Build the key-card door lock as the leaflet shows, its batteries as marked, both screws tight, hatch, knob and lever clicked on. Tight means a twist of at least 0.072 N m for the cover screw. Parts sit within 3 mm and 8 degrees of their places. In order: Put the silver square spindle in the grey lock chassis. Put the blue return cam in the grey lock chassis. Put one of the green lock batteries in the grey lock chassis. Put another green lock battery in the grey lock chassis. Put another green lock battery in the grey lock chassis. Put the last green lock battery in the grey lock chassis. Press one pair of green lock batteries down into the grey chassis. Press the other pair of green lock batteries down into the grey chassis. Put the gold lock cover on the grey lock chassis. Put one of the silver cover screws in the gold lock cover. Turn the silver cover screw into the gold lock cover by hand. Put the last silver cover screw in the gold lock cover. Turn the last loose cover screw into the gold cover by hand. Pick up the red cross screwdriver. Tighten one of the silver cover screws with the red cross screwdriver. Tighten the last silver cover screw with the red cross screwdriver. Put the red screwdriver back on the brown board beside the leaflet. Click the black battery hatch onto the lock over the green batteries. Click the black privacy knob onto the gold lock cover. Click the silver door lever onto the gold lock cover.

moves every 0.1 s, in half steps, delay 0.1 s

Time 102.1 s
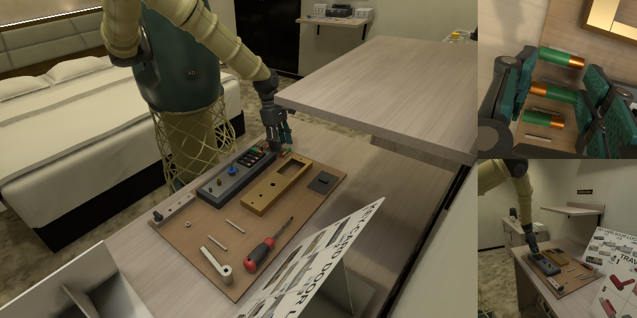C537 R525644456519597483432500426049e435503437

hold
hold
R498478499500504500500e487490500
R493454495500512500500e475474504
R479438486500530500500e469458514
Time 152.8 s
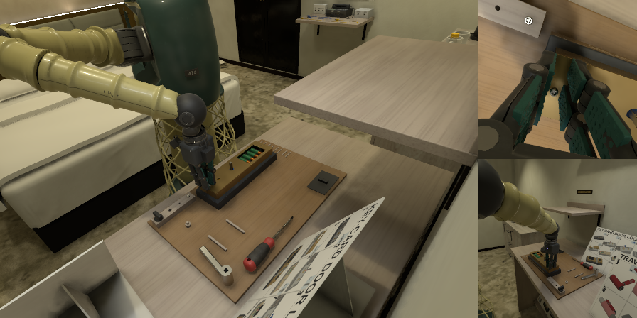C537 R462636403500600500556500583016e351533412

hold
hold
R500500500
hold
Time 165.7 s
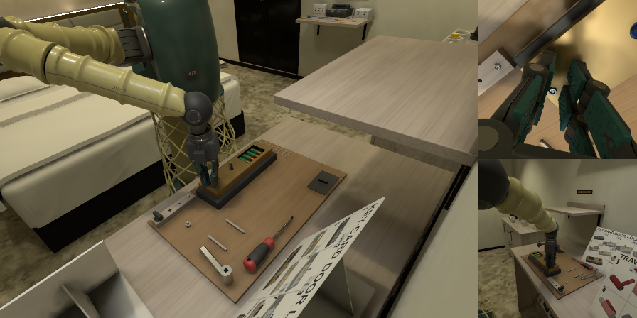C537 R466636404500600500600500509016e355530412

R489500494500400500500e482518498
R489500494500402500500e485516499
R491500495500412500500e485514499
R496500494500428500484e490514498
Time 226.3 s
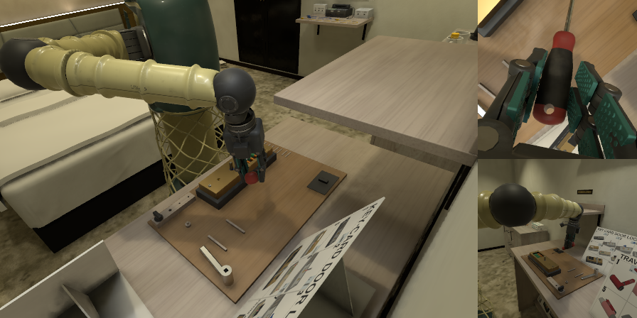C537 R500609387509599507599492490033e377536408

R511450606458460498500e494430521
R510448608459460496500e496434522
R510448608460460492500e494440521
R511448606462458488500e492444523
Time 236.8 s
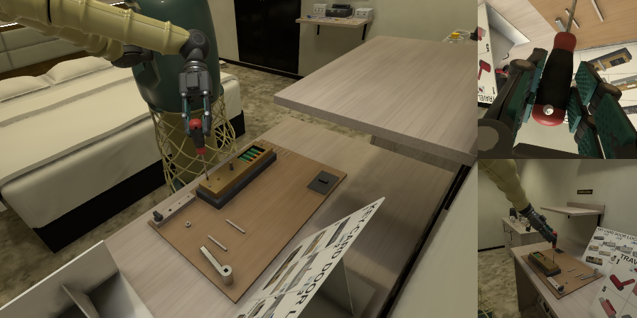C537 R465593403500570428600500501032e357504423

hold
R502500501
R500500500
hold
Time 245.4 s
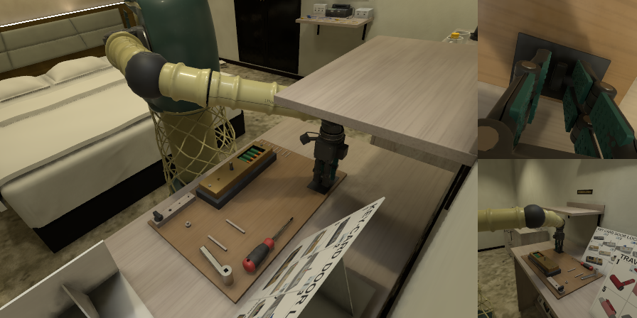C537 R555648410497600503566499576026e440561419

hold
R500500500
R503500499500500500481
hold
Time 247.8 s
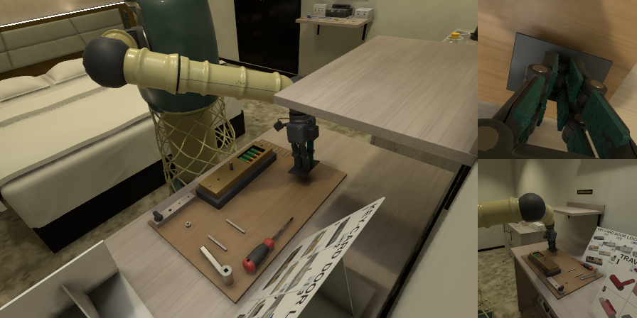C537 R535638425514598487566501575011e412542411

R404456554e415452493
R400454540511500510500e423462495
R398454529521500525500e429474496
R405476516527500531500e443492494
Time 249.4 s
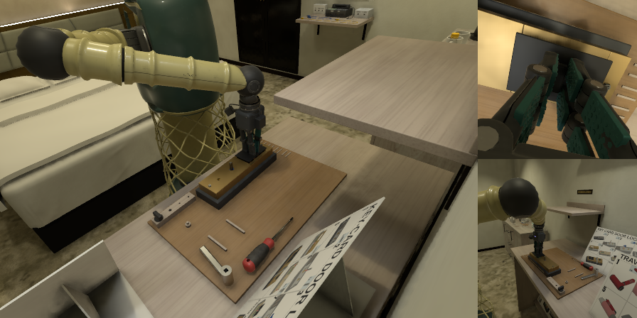C537 R499634437496600503566500576011e390538408

R501502498
R503502499
R502500501
R501500504
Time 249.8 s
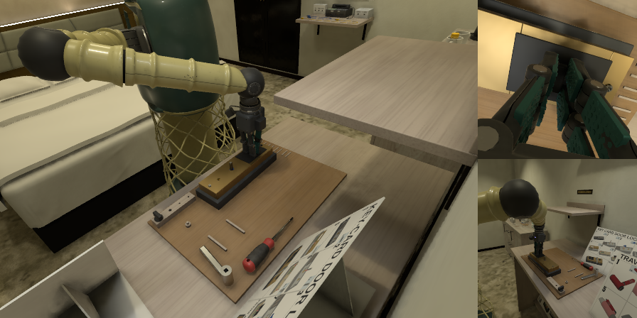C537 R499634437496600503566500575011e390538408

R499502504
R497502501
R496502501
R496502499
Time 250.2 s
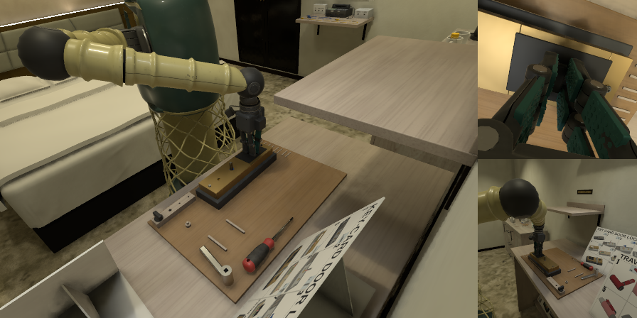C537 R499634438497600503566500575011e390538408

R497502497
R499502497
R501502498
R501506498
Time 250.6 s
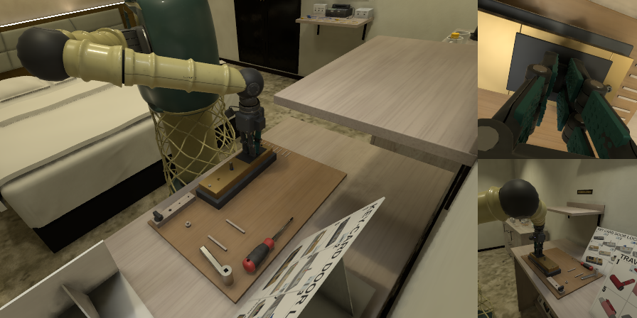C537 R499635437497600503566499576011e390538408

R500512500
hold
hold
R498508499
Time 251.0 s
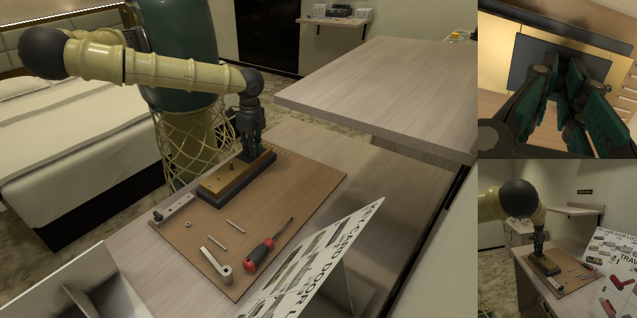C537 R499635437497600503566500575011e390538408

R498502499500500500514e501510498
Re501510498
R500500500500500500495
R500494500
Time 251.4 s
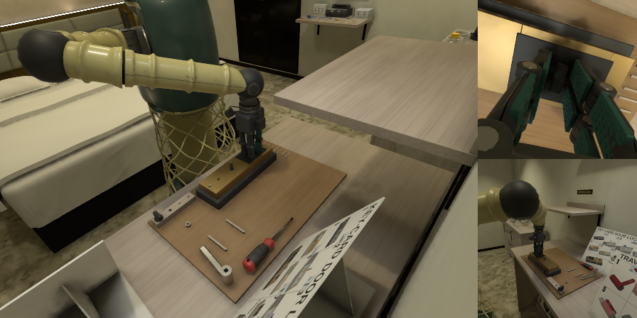C537 R499635437497600503566500575025e389539408

R500490500
R500492500
hold
R500498500
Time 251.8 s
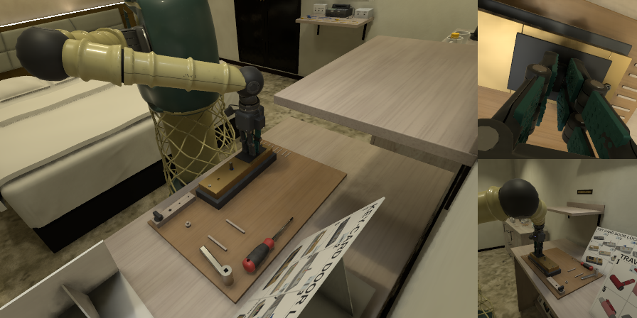C537 R499633437497600503566499575012e389538408

hold
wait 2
R502500501500500500494
hold
hold
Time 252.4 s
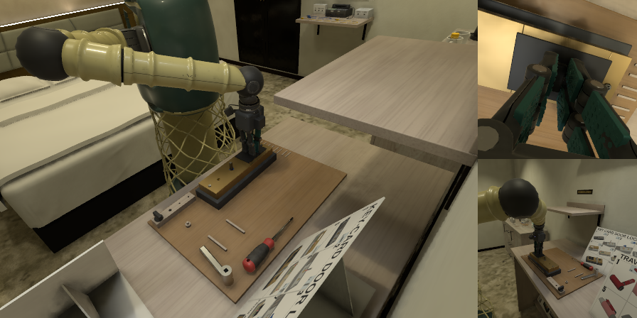C537 R499633437497600503566500575012e389538408

hold
R499498502
R499496502
hold
hold
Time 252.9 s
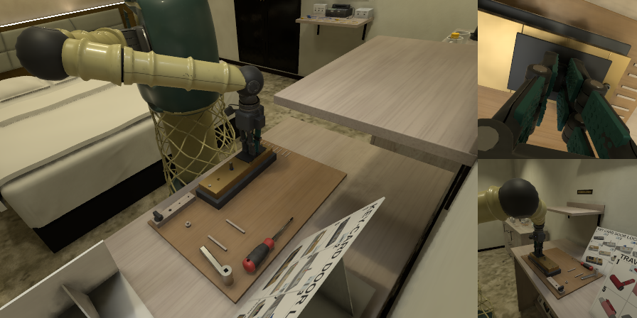C537 R499633437497600503566500575011e389538408

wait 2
R502502501500498500500
R502506501
R502510501
R503506499
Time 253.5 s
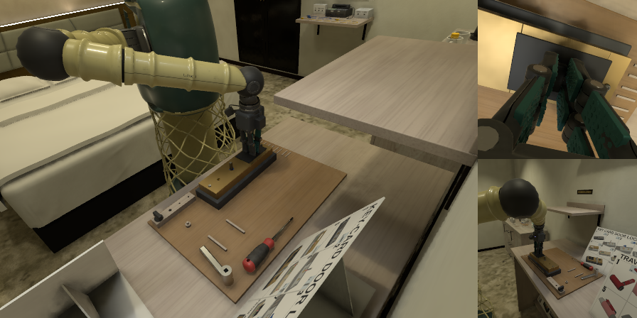C537 R499634437497600503565500576011e390538408

R503502499
R504500501
hold
R501500503
R499502504
R497502501
hold
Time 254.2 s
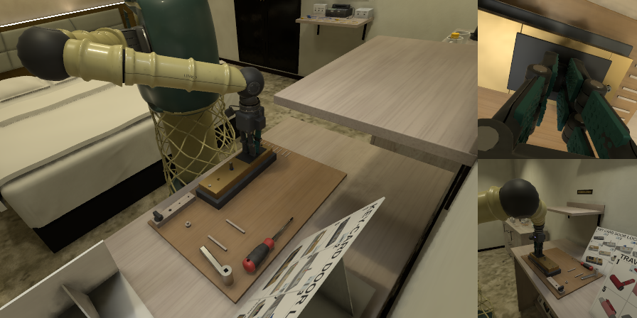C537 R499634437497600503565500576011e390538408

R498502499
R499502497
hold
R501502496
R503502497
R504504499
R502510501
R500516500
hold
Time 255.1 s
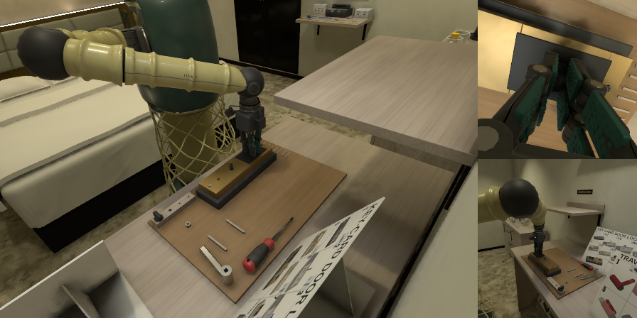C537 R499634437497600503565500576011e390538408

hold
R500510500e501512498
R500504500500500500514
hold
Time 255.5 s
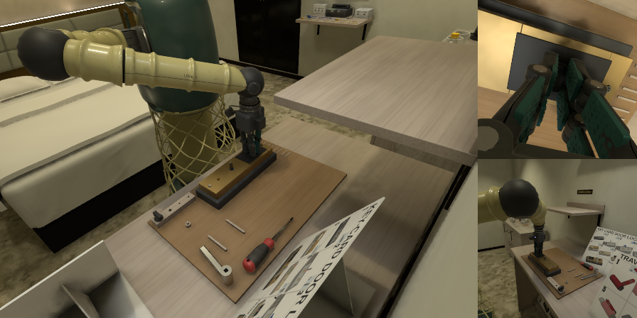C537 R499634437497600503565500576014e390539408

R500500500
R499492502500500500486
R500488500
hold
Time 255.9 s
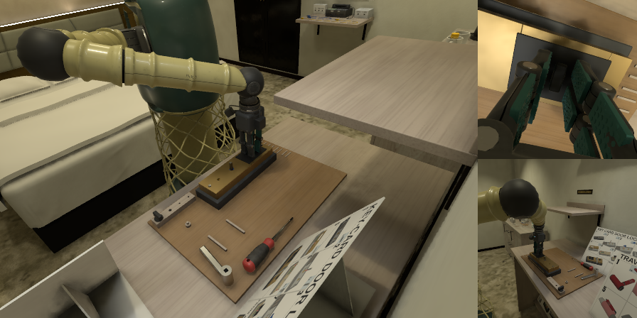C537 R499633437497600503565500576012e390538408

hold
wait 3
R502504501
R502510501500500500494
hold
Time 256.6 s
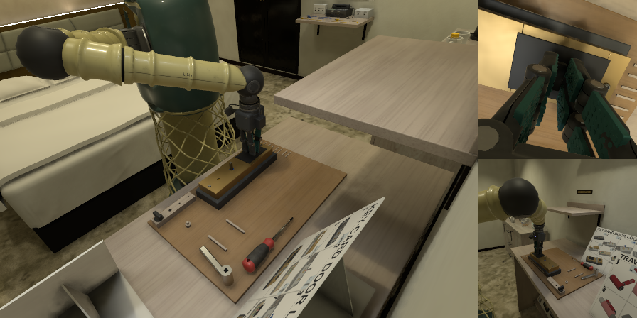C537 R499633437497600503565500576012e390538408

R500508500
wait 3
R500510500
R502510501
R504510501
R506510502
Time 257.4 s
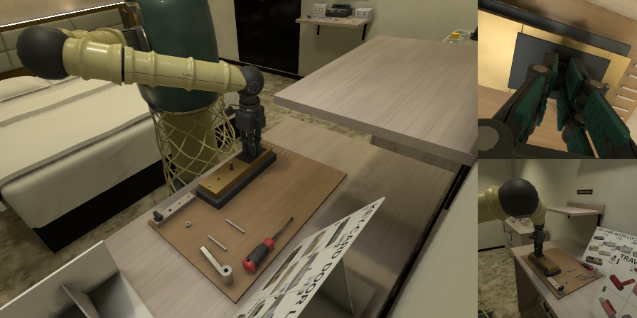C537 R499633437497600503565500576011e390538408

R503510503
R501512504
R499512504
R497512503
R496512501
R496512499
R499512496
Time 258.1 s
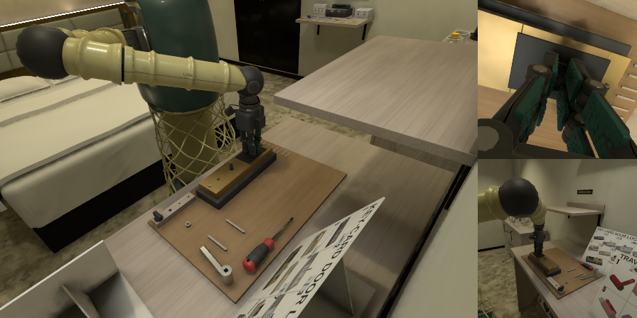C537 R499633437497600503565500576011e390538408

R501512496e505514498
R503512497
R505512498
R506512500
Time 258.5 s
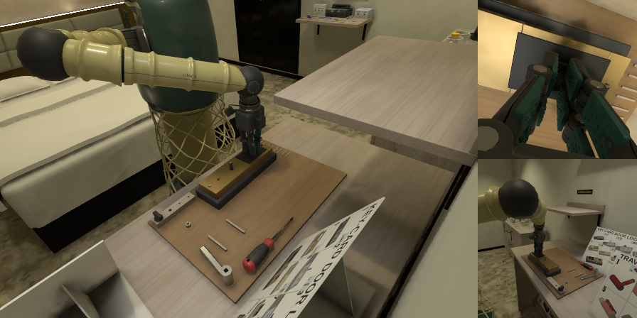C537 R499633437497600503565499576011e390539408

R506514502
R502518501
R500522500
R500524500
hold
R500518500
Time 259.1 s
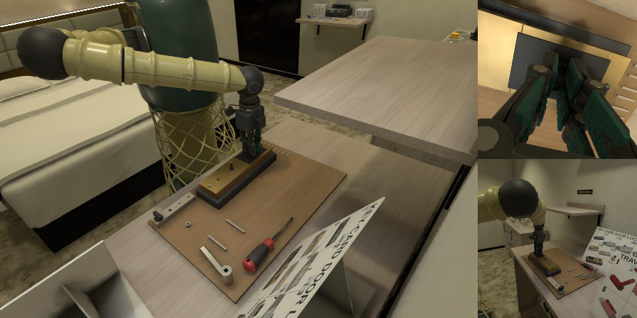C537 R499633437497600503565500576011e390538408

R501512498500500500514
R501510498
hold
R502502501500500500488
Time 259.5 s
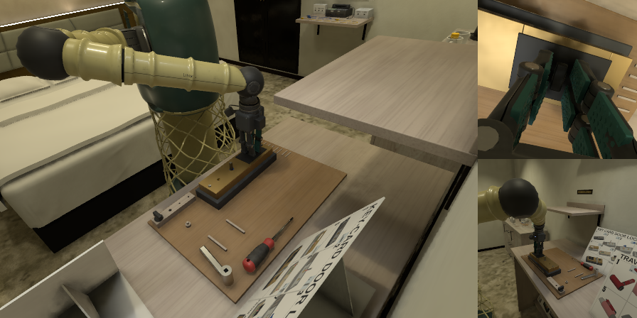C537 R499634437497600504565499576025e390538408

R502494501
hold
hold
R500500500500500500497
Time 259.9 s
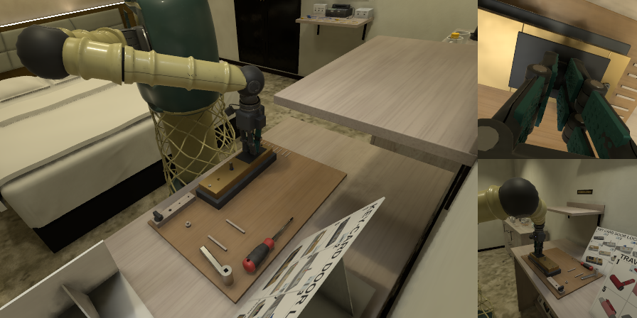C537 R499633437497600503565500576011e390538408

hold
hold
hold
R500502500500500500516
hold
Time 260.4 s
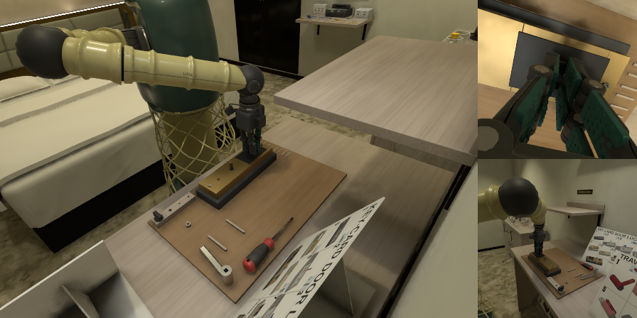C537 R499633437497600504565499576010e390537408

hold
hold
hold
hold
R498476499500502500500e493492502
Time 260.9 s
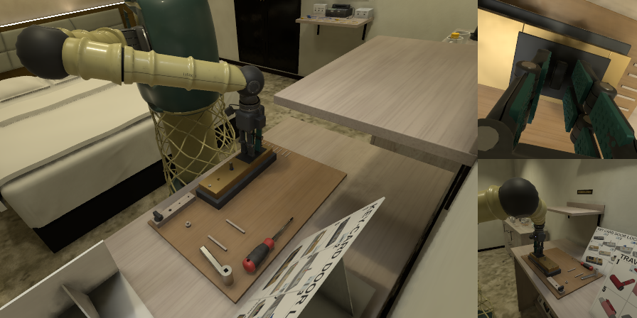C537 R499633437497600504565499576026e390538408

R493454495500508500500e483480505
R476452483498532499500e460472505
R457466467498556499500e443474505
R442484454500572500500e430482505
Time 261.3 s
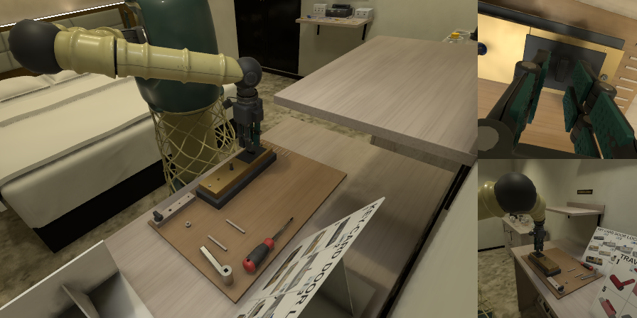C537 R495625434498600503577500564026e381532409

R438500448500582500500e427492503
R437506445500586500500e426494505
R437506445499586502500e427490508
R434508446499584502500e433492510
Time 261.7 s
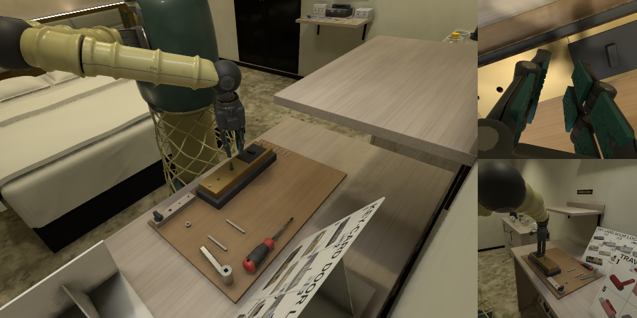C537 R482624423500600504600499507026e365531410

R436508447497586501500e432494512
R436506449497586501500e436494513
R436506449499584502500e440494514
R436506449499584502500e441496515
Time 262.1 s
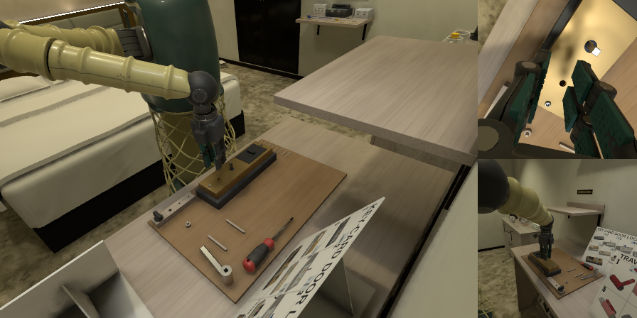C537 R467626411502600502583500445026e350529413

R436508449499586502500e443498516
R434508446499584502500e447498517
R434508446499584504500e450498516
R436506447499586504500e454500515
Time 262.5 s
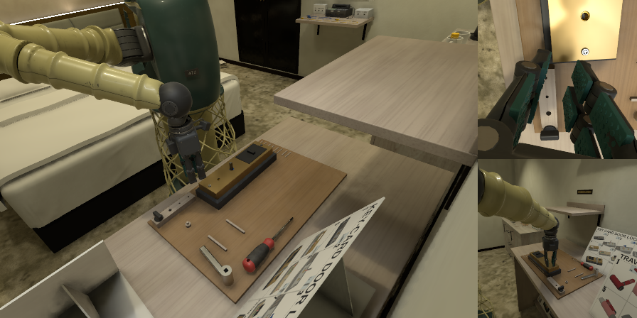C537 R453628399502600501533500406026e338529417

R437506445499586502500e456500516
R436508447499584502500e458502517
R437508450499582502500e462502516
R442518454499576502500e468506512
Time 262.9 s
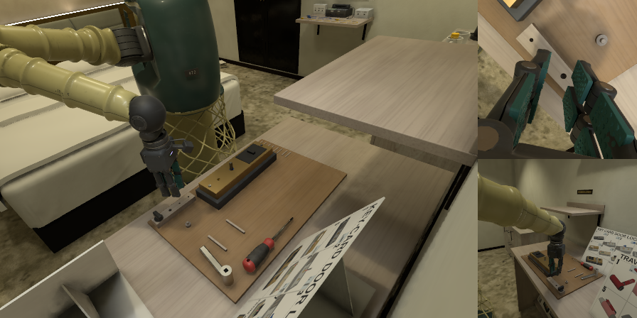C537 R438630387501600500469500405026e328530420

R450530461499566502500e476512506
R468542476499542502500
R485544488499520502500
R497526497
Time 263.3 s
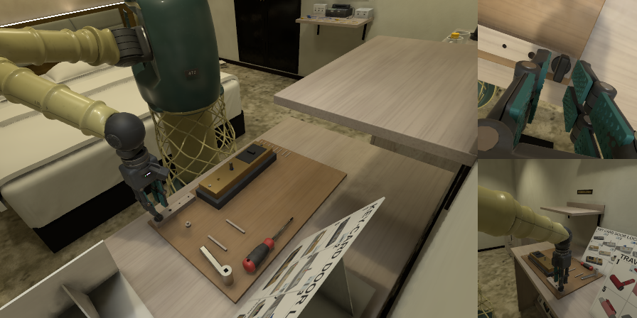C537 R428637380500600500434500425026e326533421

hold
R501498503500500500500
hold
R502502501
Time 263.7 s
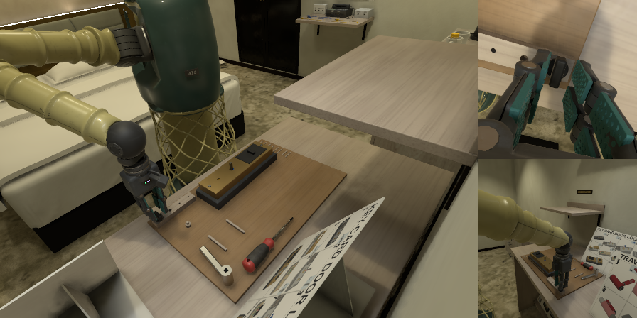C537 R428639380500600500432500426026e326533420

R502516501
R502528501
R502524501
hold
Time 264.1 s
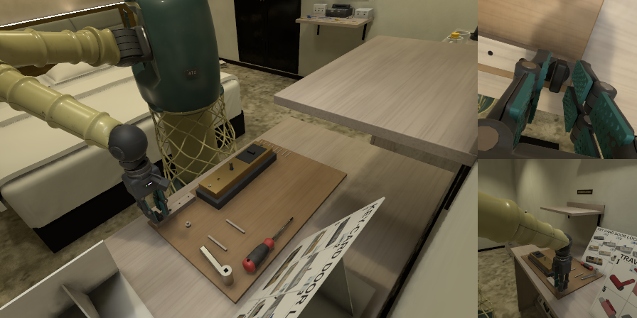C537 R428643380500600500432500426026e328534419

hold
R501496503500500500481
hold
R500500500
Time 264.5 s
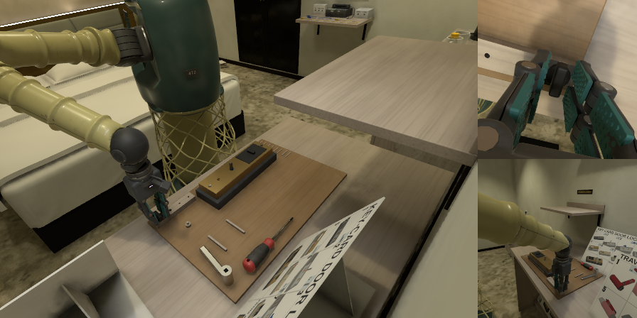C537 R429643380500600500432500426016e327534419

hold
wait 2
R502498501
R502484501e492500504
R500470500e489496507
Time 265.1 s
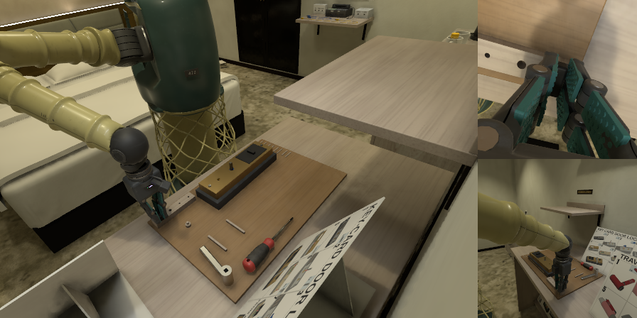C537 R429643380500600500432500426011e327534420

R499474502
hold
hold
hold
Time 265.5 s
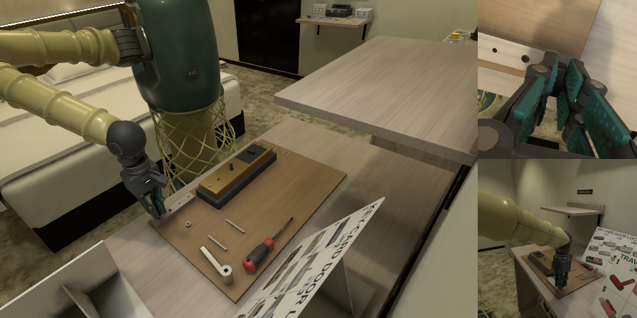C537 R428639380500600500432500426011e326533420

R509482505500490500500
R519462513500478500500
R540454525500460500500
R559456536500440500500e531482492
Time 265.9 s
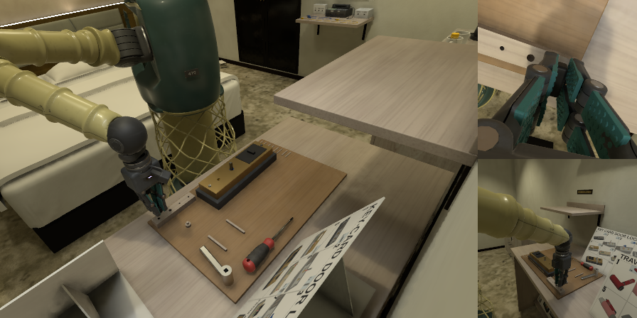C537 R431634381500600500442500419011e328530421

R573464546500426500500e543488486
R580470550500418500500e553490483
R582476551500414500500e556492482
R583478553500414500500e562492482
